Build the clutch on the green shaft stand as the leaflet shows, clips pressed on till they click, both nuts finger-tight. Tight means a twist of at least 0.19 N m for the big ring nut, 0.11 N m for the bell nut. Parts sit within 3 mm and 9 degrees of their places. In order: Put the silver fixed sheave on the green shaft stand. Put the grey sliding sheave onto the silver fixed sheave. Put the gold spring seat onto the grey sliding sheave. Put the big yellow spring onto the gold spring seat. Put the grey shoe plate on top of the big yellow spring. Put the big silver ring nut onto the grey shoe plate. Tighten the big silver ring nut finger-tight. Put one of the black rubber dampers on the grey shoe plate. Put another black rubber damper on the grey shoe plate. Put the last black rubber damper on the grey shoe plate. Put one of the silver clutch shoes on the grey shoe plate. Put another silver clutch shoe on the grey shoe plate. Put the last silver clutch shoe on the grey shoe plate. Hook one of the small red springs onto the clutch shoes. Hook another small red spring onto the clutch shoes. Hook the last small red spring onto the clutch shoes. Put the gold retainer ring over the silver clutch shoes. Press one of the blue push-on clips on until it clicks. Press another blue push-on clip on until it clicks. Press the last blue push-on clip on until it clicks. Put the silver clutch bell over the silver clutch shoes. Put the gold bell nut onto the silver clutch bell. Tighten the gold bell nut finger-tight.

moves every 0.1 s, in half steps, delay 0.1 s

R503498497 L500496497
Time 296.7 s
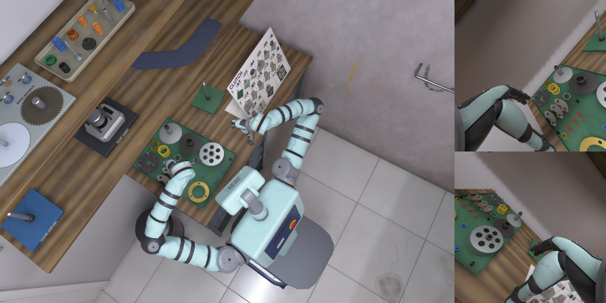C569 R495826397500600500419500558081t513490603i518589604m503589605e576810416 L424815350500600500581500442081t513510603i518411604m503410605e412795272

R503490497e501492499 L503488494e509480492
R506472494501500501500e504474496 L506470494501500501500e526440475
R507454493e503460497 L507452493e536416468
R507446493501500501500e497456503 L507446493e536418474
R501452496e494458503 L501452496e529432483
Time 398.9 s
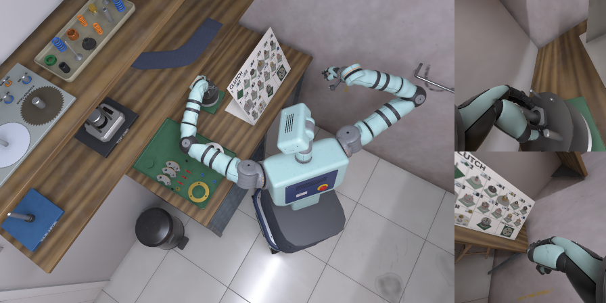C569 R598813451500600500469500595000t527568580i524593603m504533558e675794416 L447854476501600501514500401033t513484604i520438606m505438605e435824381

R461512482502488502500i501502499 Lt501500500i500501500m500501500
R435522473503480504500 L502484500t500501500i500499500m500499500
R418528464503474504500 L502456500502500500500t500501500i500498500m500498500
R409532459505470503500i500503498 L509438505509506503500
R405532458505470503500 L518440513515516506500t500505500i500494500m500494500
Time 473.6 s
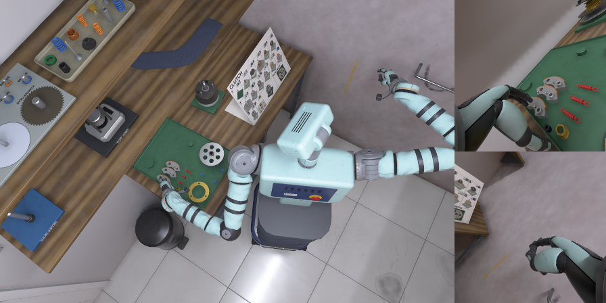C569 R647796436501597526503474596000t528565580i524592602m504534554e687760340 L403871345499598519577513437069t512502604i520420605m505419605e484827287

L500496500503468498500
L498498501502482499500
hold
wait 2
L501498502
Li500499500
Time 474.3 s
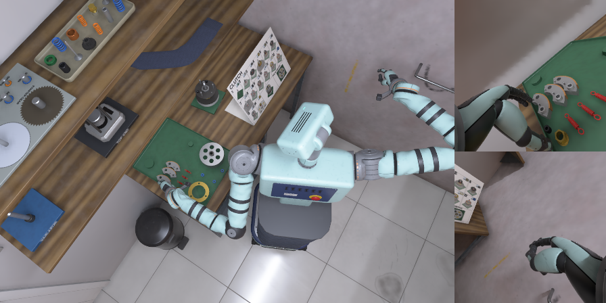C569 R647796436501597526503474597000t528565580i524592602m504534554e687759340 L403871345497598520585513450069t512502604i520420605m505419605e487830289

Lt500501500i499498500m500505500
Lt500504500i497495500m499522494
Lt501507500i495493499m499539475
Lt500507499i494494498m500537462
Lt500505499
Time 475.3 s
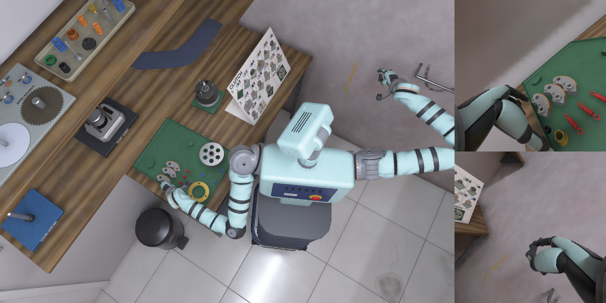C569 R647796436501597526503474597000t528565580i524592602m504534554e687759340 L403871346497598520585513449061t512511603i513411603m505464564e487830289

L500502500t500496501i500511502
L500506500t500490501i500517502
Lt500488501i500517501
Lt500487500i500513500
Lt500488500i500512500
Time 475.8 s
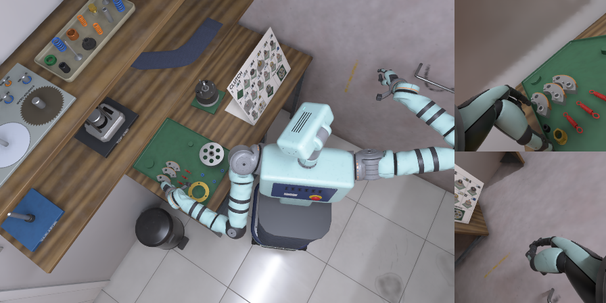C569 R647796436501597526503474597000t528565580i524592602m504534554e687759340 L403872345497598520585513449042t512500605i513428605m505463562e487830289

L498500501t500488500i500512500
L498510501t500488500i500511500
L501522502t500490500i500505500
L500526500t500491500i500504500
L500524500t500499500i500504500
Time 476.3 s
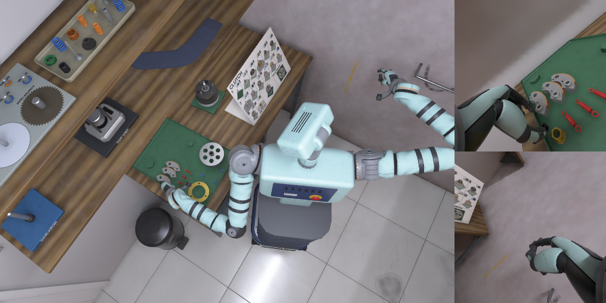C569 R647796436501597526503474597000t528565580i524592602m504534554e687759340 L403876346497598520585513449018t512483605i513442605m505464562e487832291

L500514500t501489498i502515496m500500498
Lt500497500i500501500m500500501
Lt501492499i501505499m500499500
Lt500501501i499493502m500500501
L498498501
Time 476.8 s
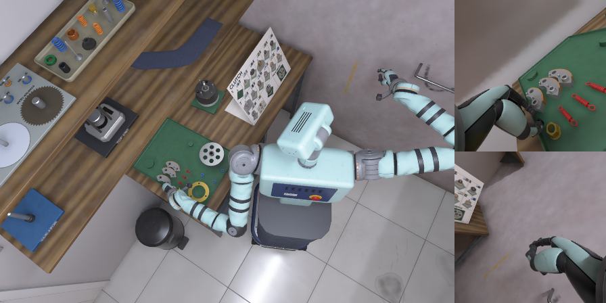C569 R647796436501597526503474596000t528565580i524592602m504534554e687759340 L403878345497598520585513449006t513475604i514450604m505463562e488833291

L498504501
L497512499
L497512499
L498510501
L498510501
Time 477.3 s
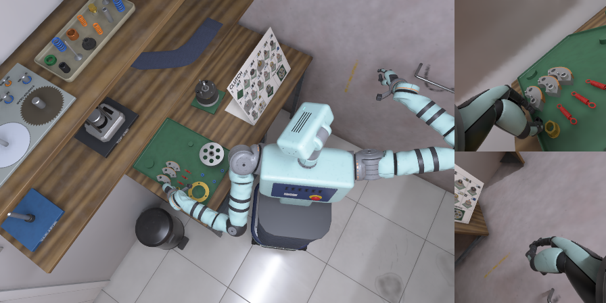C569 R647796436501597526503474597000t528565580i524592602m504534554e687759340 L402881345497598520585513449010t513477605i513445606m505463562e488834292

L500508500499500498500
hold
hold
hold
L498500501t500494500i500506500
hold
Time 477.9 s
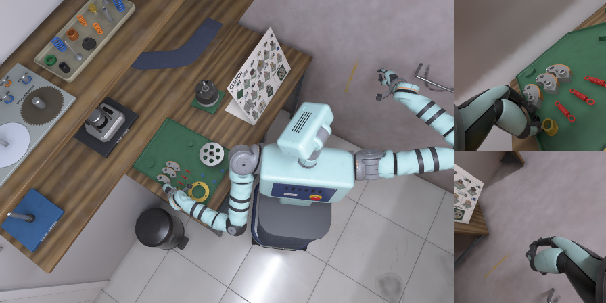C569 R647796436501597526503474596000t528565580i524592602m504534554e687759340 L402883345498598520585512449009t513476605i513446606m505463562e487834293

L500500500t500494500i501506500
Lt500494500i501506500
Lt500498499i501503499
Lt500494498i501507497m500500499
Lt501490496i502511495m500500497
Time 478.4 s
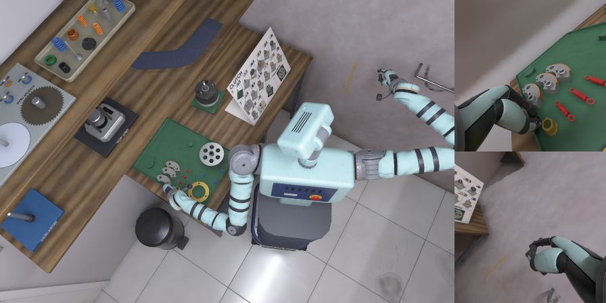C569 R647796436501597526503474597000t528565580i524592602m504534554e687759340 L402883345498598520585512449002t513472605i514451606m505463562e487834293

Lt501489496i501511496
Lt501489496m500500497
Lm500500497
L500496500
L498490501m500500497
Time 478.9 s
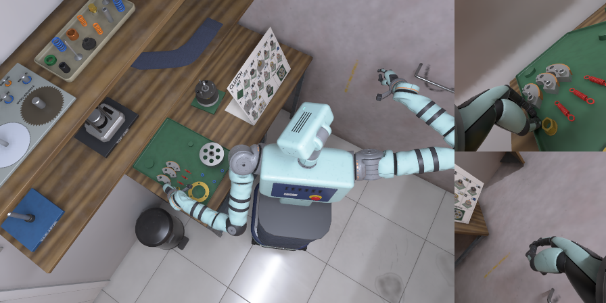C569 R647796436501597526503474597000t528565580i524592602m504534554e687759340 L402883345498598520585512449000t513470604i513452605m505463558e487834293

L499484503
L501480502
L501478502i502511496m500500498
L500472500e498494494
L497468499
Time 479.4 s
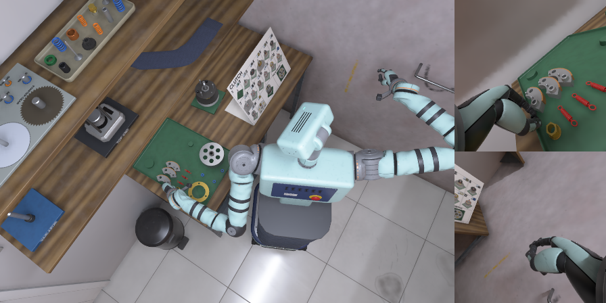C569 R647796436501597526503474597000t528565580i524592602m504534554e687760340 L403877346498598519585512449000t513470604i513452605m505463555e487832291

L497478499t501490497m500499498
hold
hold
hold
hold
L503476508500504500500
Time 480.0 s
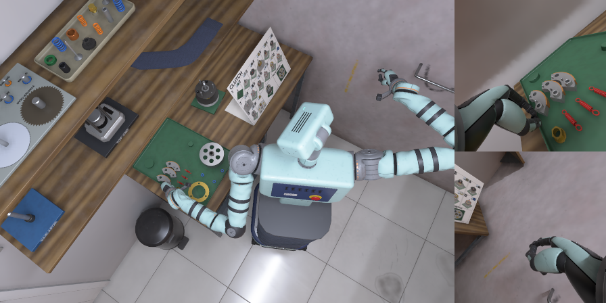C569 R647796436501597526503474596000t528565580i524592602m504534554e687760340 L402875345498598520585512449001t513471604i514452605m505462553e486831290

L509458521500510500500
L519462550500526500500
L529474577500540500500e464490500
L536480594500546500500e455496508
L538482600502550499500e444494513
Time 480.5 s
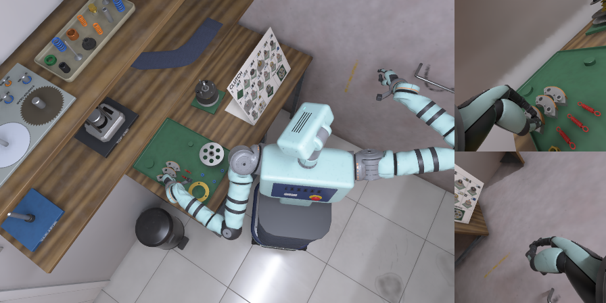C569 R647796436501597526503474596000t528565580i524592602m504534554e687760340 L408867358502598519572512432001t513471604i514452605m505462553e479828289

L539480602502552499500e436494519
L539480602500552500500e430498528
L539482602502550499500e425498538
L540482600501550497500e423498547
L541480600502550499500e421498558
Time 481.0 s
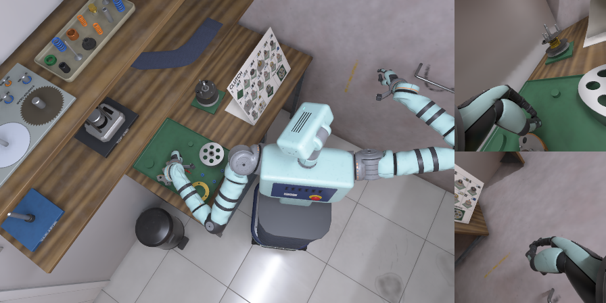C569 R647796436501597526503474597000t528565580i524592602m504534554e687760340 L418863382510598517537512408001t513471604i514452605m505462553e464827295

L539480602502552499500e420498568
L538480600500552500500e421496579
L538480600500550500500e426494588
L541480600502550499500e433494598
L541478600502550499500e441492607
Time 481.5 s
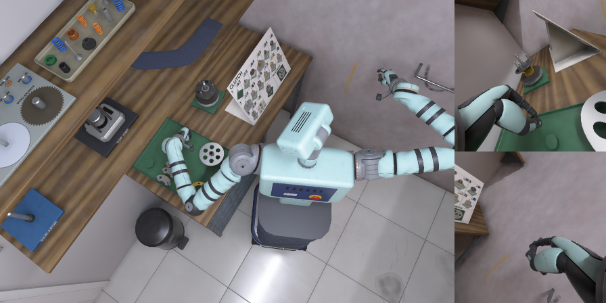C569 R647796436501597526503474597000t528565580i524592602m504534554e687760340 L430858412517598509485511402001t513471604i514452605m505462553e439825321

L539480599502548499500e451490614
L541480598500548500500e461488622
L541480598500550500500e471486630
L542478599502550499500e484484635
L542478599503550501500e499484640
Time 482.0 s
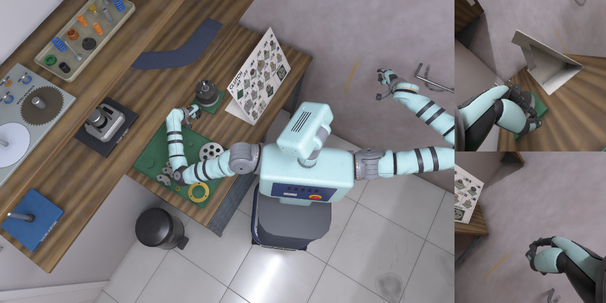C569 R647796436501597526503474597000t528565580i524592602m504534554e687760340 L441854437520598500445511417001t513471604i514452605m505462553e430822348

L541478598501548502500e516482643
L540478596500548500500e533480646
L538480593503546501500
L531494571503536501500
L523508545501522502500
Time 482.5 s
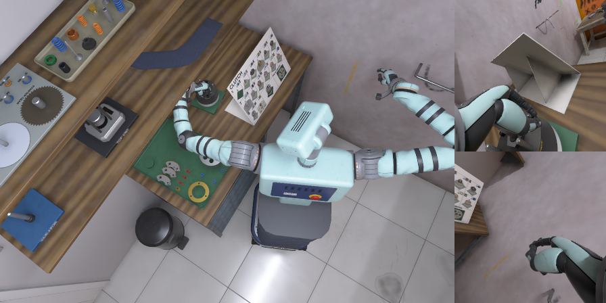C569 R647796436501597526503474597000t528565580i524592602m504534554e687759340 L453850466519598491412512454000t514467603i514457604m505462553e439816393

L513508520501510502500t500494498
Lt499503502i499496502m500501510
Lt499500502i499499502
Lt500498501
Lt500495500i501503500
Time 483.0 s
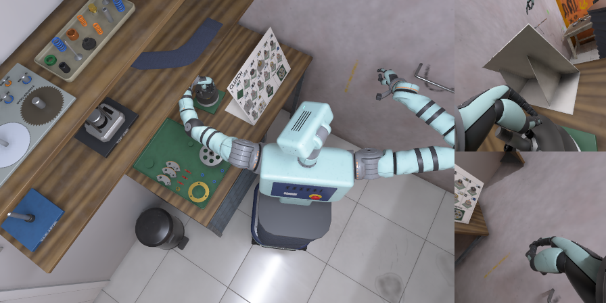C569 R647796436501597526503474597000t528565580i524592602m504534554e687759340 L455852470517598489409512461000t513467605i514455606m505463561e442815398

Lt500495498i501505498m499500500
L502498499t501491497i502510497m500500497
Lt501488495i502513495
L502496496t501488496
Lm500500497
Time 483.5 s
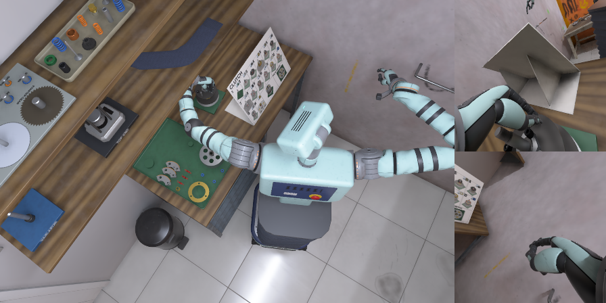C569 R647796436501597526503474597000t528565580i524592602m504534554e687759340 L455852470517598489409512460000t512465604i514458605m505463560e442815398

Lt501493498i501505498
Lt502487496i502511496m500500497
Li502512495m500500497
L501484497t503479491i503520490
L501458497t503479490i503521489
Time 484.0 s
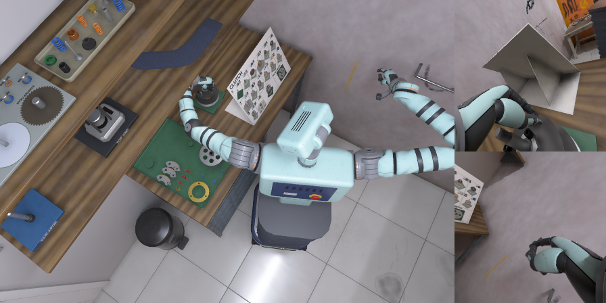C569 R647796436501597526503474597000t528565580i524592602m504534554e687759340 L455851470517598489409512460000t511464605i514458605m505463555e442815398

L499436498t505474487i505525486
L499426498501494502500t507471484i506528483
L498438501503482505500t508479489i504519488
L497466502507468507500t505508503i498489504m500501503
L495486503508458509500t503534506i495458508m500500504
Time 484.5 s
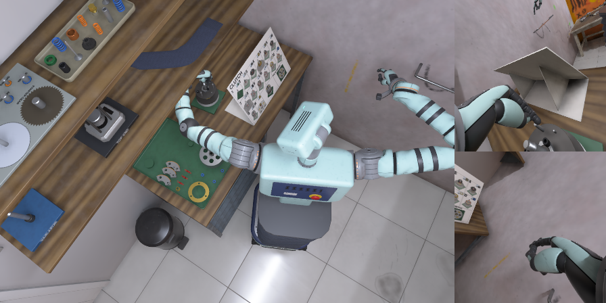C569 R647796436501597526503474597000t528565580i524592602m504534554e687759340 L454836471514599494415509449000t508455600i516470600m505463555e437810393

L492490503508454509500t500546504i495454506m500501507
L493492504508454509500
L493492504507454510500t504525499i500477498m500500502
L494492506508454512500m500500501
L496490505509456511500m500500501e491502475
